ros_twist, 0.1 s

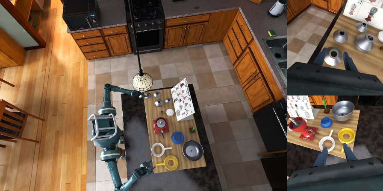R 422 -344 1219, 64 30 -71, 42 -91 -1, 49. L 485 469 1012, 73 13 -67, 17 -99 -1, 52. Base. Camera 446 -385 2900, 0 41 -91, 99 -15 -7

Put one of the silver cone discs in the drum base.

right_twist: {linear: {x: 0.000, y: 0.000, z: 0.000}, angular: {x: 0.00, y: 0.00, z: 0.00}}
right_gripper: {position: 0.049}
left_twist: {linear: {x: 0.028, y: 0.001, z: -0.080}, angular: {x: 0.00, y: 0.00, z: 0.00}}
left_gripper: {position: 0.052}
cmd_vel: {linear: {x: 0.000, y: 0.000}, angular: {z: 0.00}}
